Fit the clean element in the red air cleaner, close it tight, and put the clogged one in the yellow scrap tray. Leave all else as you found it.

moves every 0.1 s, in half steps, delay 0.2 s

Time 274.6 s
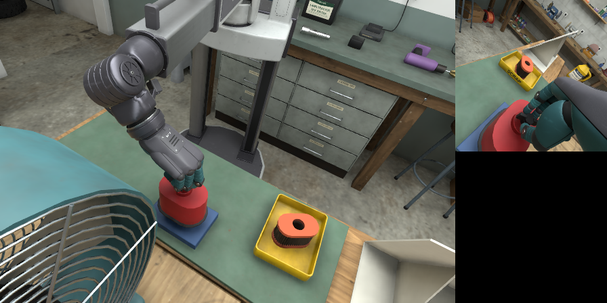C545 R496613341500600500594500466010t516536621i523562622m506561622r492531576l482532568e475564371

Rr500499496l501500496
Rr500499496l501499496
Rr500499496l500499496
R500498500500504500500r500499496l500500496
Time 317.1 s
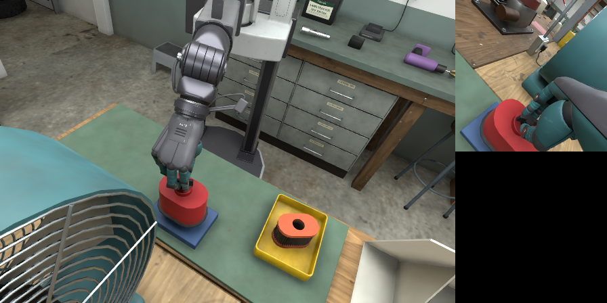C545 R497614341500600499462500407009t515535622i524558622m507560623r492529565l484531556e506564394

R498498500502540500500
R498498500500538500500t503520492i498491498
R496498499500538500500t503520491
R496498499500538500500t503521491m498489495
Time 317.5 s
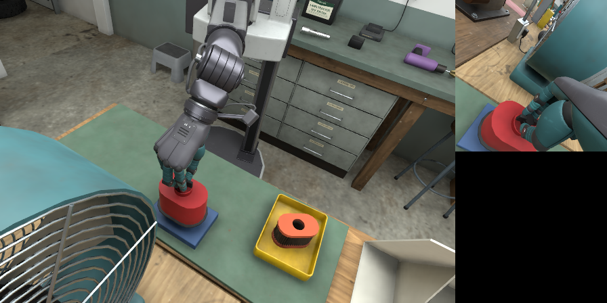C545 R497614341500600500438500422009t515535622i524558622m507559623r492529565l484531556e512564391

R496498499500538500500
R498498502500538500500
R498498502502538500500
R498498502502538500500t502518493i499494498m500491496
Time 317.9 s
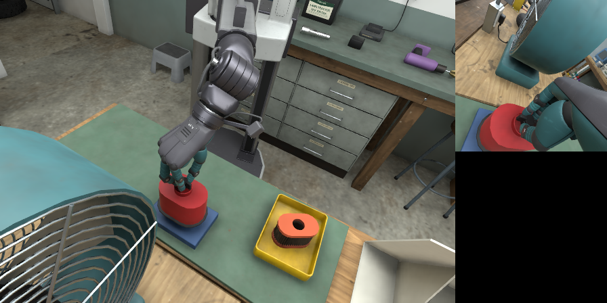C545 R497614341500600499421500439008t515535622i524557622m506559622r492529565l483531556e516564387

R498498502502538500500t502516494i499495499m500492497
R498500502500538500500t502515494
R498500502500538500500t502517493i498494498m500491496
R498498502502538500500t501515494i499495498m500492496
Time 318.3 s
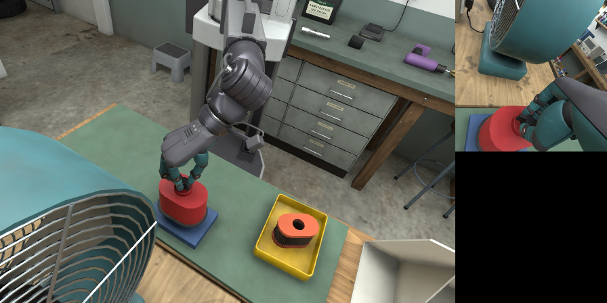C545 R497614341500600500406500466009t516535622i524558622m506559623r492529565l483531556e521564379

R498498500502538500500
R498500500500538500500t501517493i499493498
R498500502500538500500t501515495i499494499
R498498502500538500500
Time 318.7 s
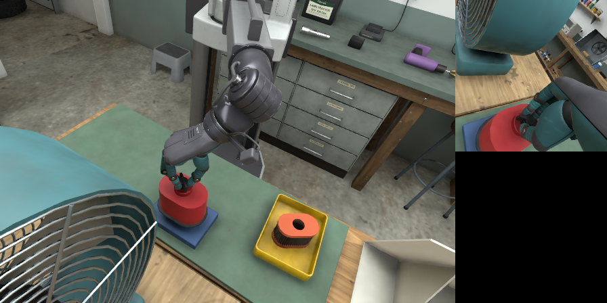C545 R497614341500600500400500494009t515535622i524558622m506559623r492529565l483531556e523564372

R498500500502538498500t501516494i498494498
R498500500502538498500t502518493i498493498m499491496
R498498502500538500500t501516493i498494498
R498498502500534500500t502515494i499495499m500492497
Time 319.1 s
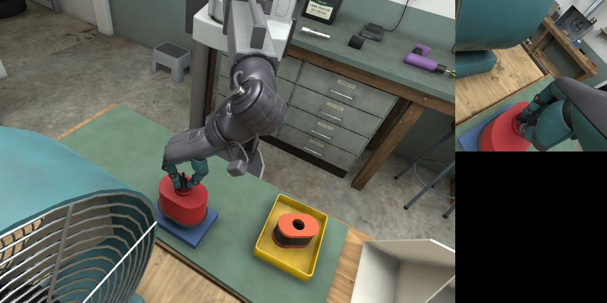C545 R497614341500600500402500521009t515535622i524558622m506559623r492529565l484531556e524564364

R498498502500526500500
R498498502502518500500t501517493i499493498m500491496
Rt501515494i499494498m499492496
Rt501516494i498493498m499491496
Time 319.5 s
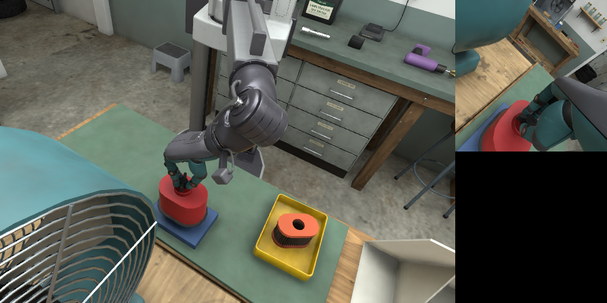C545 R497614341500600500408500540009t516535622i524558622m507559623r492529565l483531556e523564359

Rt502518493i498493498m499490496
Rt502520492i498492498m500489495
Rt501510497i499496499m500495498r500500499
Rt499500500i501500500m500501500r500500501l500500501
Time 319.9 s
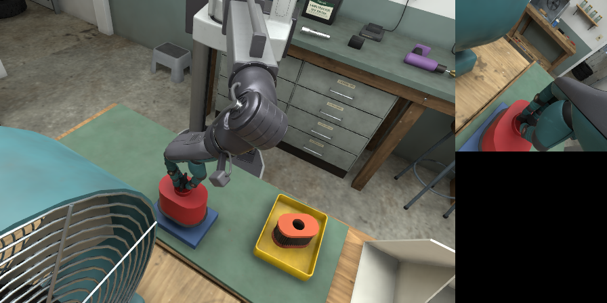C545 R497614341500600501409499541009t515535622i524558622m506559623r492529565l484531556e523564358

Rt500499500i500501500r499500500l499500500
Ri500501500m500501500r500500499l500500499
Rt500500499i500502500m500501500r500500499l501500500
Rt500499500i500503500m500502500l501500500
Rt499495500i500506500m500505500r500500501l500500501
Rt499490500i500510500m500509500r500500503l499501505
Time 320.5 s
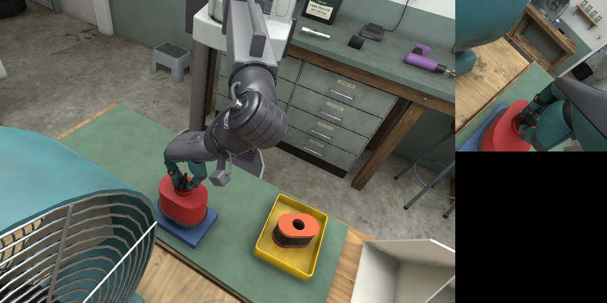C545 R497614341500600501409499541014t516532622i524561623m506561623r492529565l483531556e523564358

Rt499489500i500513501m500511500r500499506l499500506
Rt500489500i500514501m500512500r499502509l500500507
Rt500490500i500513500m500512500r499502507l500500510
Rt500491500i500510500m500510500r499503507
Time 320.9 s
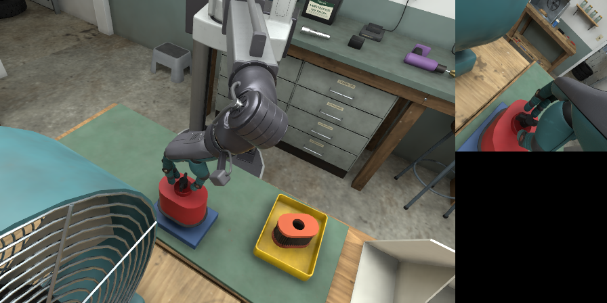C545 R497614341500600501409499541037t515521622i524574623m506573623r492529571l482531562e523564358

Ri500505500m500506500r500501503l500500505
Rr500501502l500501502
Ri499499500l500501502
hold
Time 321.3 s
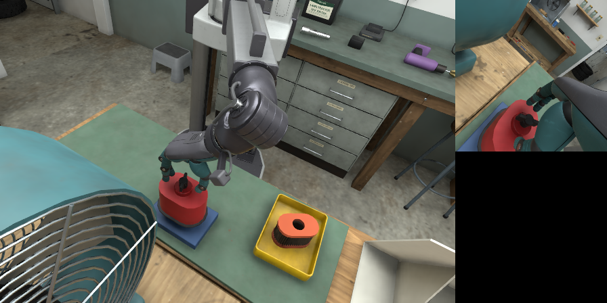C545 R497614341500600501409499541055t515513622i524584623m506582623r491531578l482531569e523564358

R498500500498494498500
R498500500498482498500
R496500499500466500500
R498500502500448500500
R498500502500438500500
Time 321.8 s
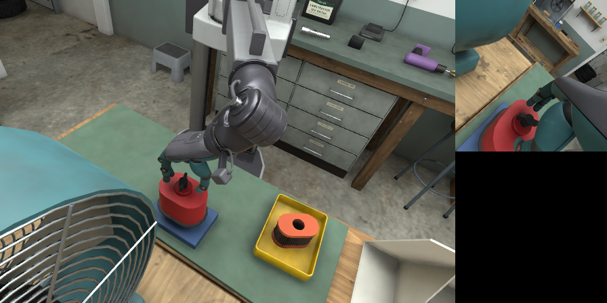C545 R497614341501600500406501533055t515512622i523583623m506583623r491532578l482532570e523564362

R498500502498434500500
R498500500498432500500
R498500502498432500500
R498498502498434500500
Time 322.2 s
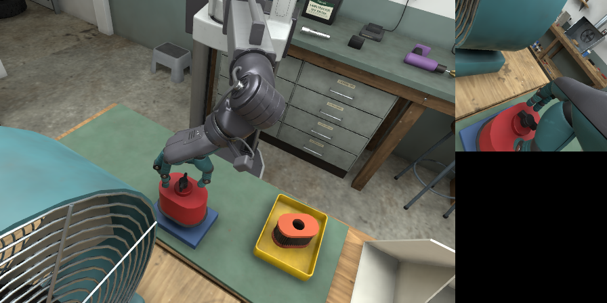C545 R497614341500600501401500489055t515512622i523583623m506583623r491532578l482532570e522564375

R498498500498434500500
R498498500498432500500
R498500500498432500500
R498500500498434498500
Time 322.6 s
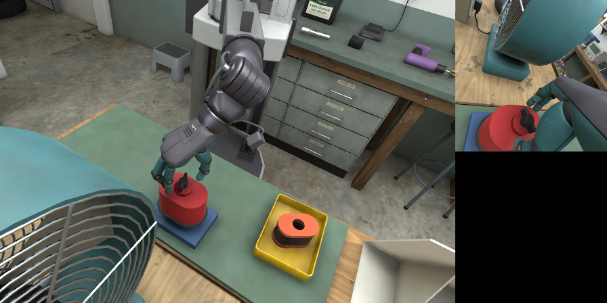C545 R497614341500600501414500449055t515512622i523583623m506583623r491532578l482532570e519564384

R498500500498434498500
R496498501498434498500
R496498501500432500500
R498500500500432500500
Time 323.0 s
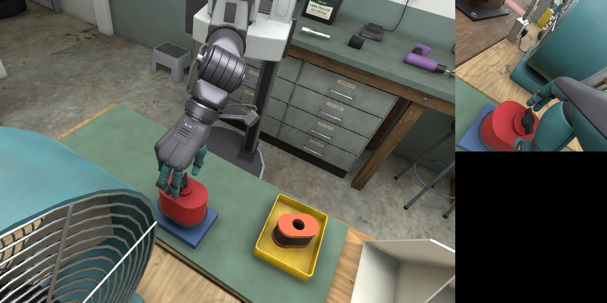C545 R497614342500600500453500412055t515512622i523583623m506583623r491532578l482532570e507564393

R498500498498434498500
R498500498499434496500
R498500500500432498500
R496500499500432498500
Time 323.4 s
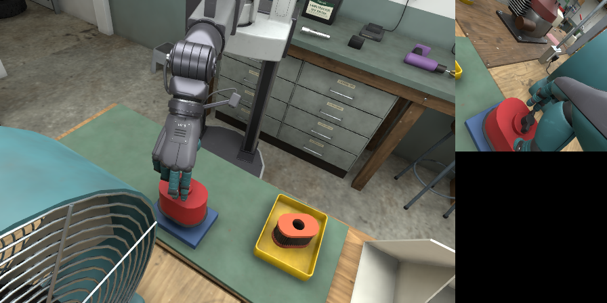C545 R497614342499600500499500400055t515512622i523583623m506583623r491532578l482532570e496564393

R498500500500432498500
R498500500500432498500
R498500500500432498500
R496500497501434496500
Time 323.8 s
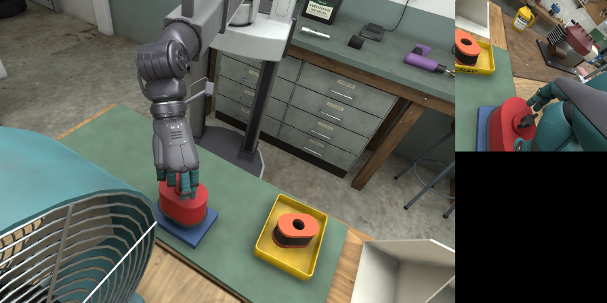C545 R497614342499600500547500411055t515512622i523583623m506583623r491532578l482532570e486564388

R498500498501434496500
R496500497502440498500
R496500499502450498500
R498498500502464498500
